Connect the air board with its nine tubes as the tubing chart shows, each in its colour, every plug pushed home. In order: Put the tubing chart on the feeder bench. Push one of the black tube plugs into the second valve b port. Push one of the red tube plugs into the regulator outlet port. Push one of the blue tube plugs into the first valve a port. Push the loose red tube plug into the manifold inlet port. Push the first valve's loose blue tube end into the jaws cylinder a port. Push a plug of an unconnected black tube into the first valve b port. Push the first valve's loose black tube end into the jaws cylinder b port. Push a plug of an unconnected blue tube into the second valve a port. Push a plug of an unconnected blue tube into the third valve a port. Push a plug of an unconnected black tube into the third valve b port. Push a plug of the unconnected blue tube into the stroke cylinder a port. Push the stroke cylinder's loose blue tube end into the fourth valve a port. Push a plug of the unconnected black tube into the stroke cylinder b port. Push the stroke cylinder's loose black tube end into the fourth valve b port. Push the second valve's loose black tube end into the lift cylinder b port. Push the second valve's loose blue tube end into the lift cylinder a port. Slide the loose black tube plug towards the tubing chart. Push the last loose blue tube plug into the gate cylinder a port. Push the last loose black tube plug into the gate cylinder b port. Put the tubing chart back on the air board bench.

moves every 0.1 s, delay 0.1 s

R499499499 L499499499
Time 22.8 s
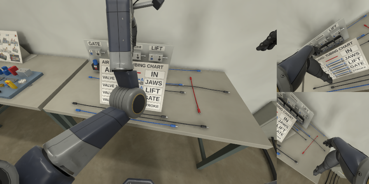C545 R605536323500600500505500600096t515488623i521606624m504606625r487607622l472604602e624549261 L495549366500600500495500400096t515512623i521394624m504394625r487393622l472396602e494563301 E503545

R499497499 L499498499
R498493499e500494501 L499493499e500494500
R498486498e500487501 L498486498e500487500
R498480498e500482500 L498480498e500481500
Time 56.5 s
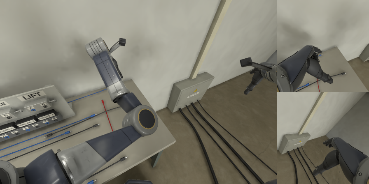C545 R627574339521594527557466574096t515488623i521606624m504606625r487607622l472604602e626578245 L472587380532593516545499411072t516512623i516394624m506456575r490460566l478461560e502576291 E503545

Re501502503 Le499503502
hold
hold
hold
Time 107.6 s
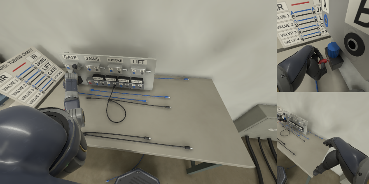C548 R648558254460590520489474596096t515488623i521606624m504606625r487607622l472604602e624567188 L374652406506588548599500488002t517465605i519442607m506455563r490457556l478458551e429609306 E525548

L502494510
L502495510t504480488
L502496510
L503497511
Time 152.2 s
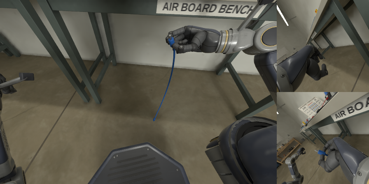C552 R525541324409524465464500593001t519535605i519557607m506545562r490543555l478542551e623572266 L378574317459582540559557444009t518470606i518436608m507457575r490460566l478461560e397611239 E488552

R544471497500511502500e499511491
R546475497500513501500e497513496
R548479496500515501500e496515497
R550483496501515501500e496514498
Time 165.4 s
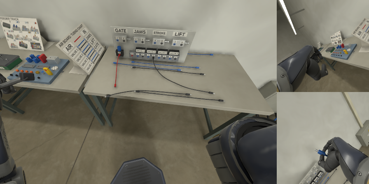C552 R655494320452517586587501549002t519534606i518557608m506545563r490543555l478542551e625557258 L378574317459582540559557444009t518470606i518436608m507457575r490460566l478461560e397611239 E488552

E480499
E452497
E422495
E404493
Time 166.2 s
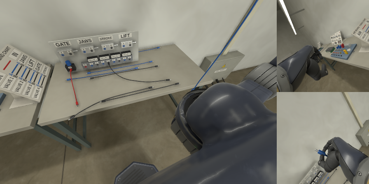C551 R597494379418517555556501583002t519534606i518557608m506545563r490543555l478542551e599558310 L351575251445582517578557476009t518470606i518436608m507457575r490460566l478461560e403611190 E461550

hold
hold
hold
hold
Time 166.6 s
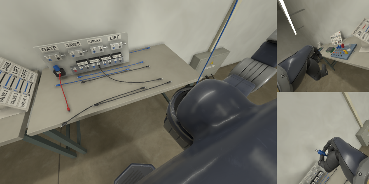C550 R588494384415517550551501586002t519534606i518557608m506545563r490543555l478542551e594558315 L350575242444582514580557481009t518470606i518436608m507457575r490460566l478461560e406612185 E458550

hold
hold
hold
hold
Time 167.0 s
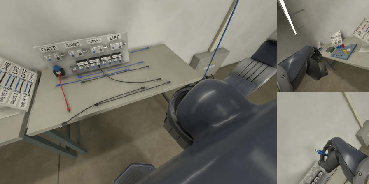C550 R588494384415517550551501586002t519534606i518557608m506545563r490543555l478542551e594558315 L350575242444582514580557481009t518470606i518436608m507457575r490460566l478461560e406612185 E458550

hold
hold
hold
hold
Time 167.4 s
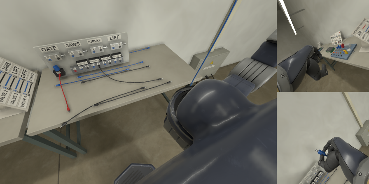C550 R588494384415517550551501586002t519534606i518557608m506545563r490543555l478542551e594558315 L350575242444582514580557481009t518470606i518436608m507457575r490460566l478461560e406612185 E458550

hold
hold
hold
hold
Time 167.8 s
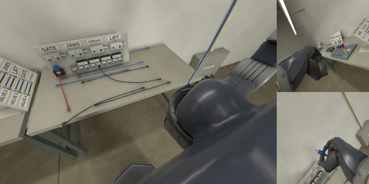C550 R588494384415517550551501586002t519534606i518557608m506545563r490543555l478542551e594558315 L350575242444582514580557481009t518470606i518436608m507457575r490460566l478461560e406612185 E458550

hold
hold
hold
hold
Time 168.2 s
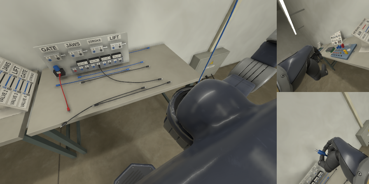C550 R588494384415517550551501586002t519534606i518557608m506545563r490543555l478542551e594558315 L350575242444582514580557481009t518470606i518436608m507457575r490460566l478461560e406612185 E458550

hold
hold
hold
hold
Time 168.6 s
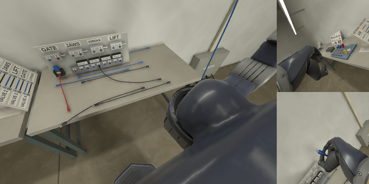C550 R588494384415518550551501586002t519534606i518557608m506545563r490543555l478542551e594558315 L350575242444582514580557481009t518470606i518436608m507457575r490460566l478461560e406612185 E458550

hold
hold
hold
hold
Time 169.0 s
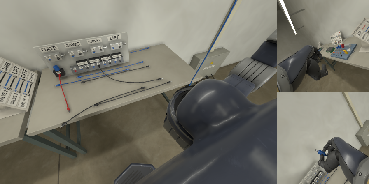C550 R588494384415517550551501586002t519534606i518557608m506545563r490543555l478542551e594558315 L350575242444582514580557481009t518470606i518436608m507457575r490460566l478461560e406612185 E458550

hold
hold
hold
hold
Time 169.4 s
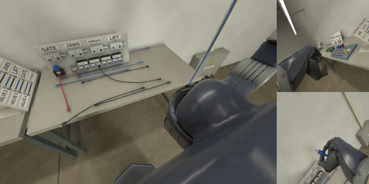C550 R588494384415517550551501586002t519534606i518557608m506545563r490543555l478542551e594558315 L350575242444582514580557481009t518470606i518436608m507457575r490460566l478461560e406612185 E458550

hold
hold
B503502500
B510506500
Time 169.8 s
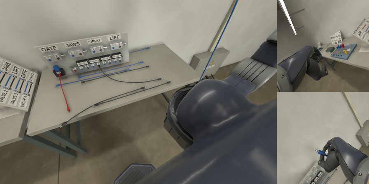C550 R588494384415517550551501586002t519534606i518557608m506545563r490543555l478542551e594558315 L350575242444582514580557481009t518470606i518436608m507457575r490460566l478461560e406612185 E458550

B519511500
B527517501
B534522501
B540526501
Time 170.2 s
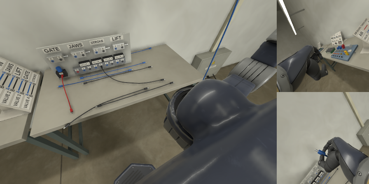C550 R588494384415517550551501586002t519534606i518557608m506545563r490543555l478542551e592558315 L349574242444582514579558481009t518470606i518436608m507457575r490460566l478461560e404612185 E458550

Ri502489493 B545529501
B549531501
B553533500
B555535501
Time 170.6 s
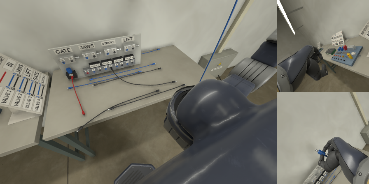C550 R588494384415517550551500586002t519534606i518557608m506545563r490543555l478542551e594558315 L350575242444582514580558481009t518470606i518436608m507457575r490460566l478461560e406612185 E458550

B556536501
B555535501
B553534501
B550532501
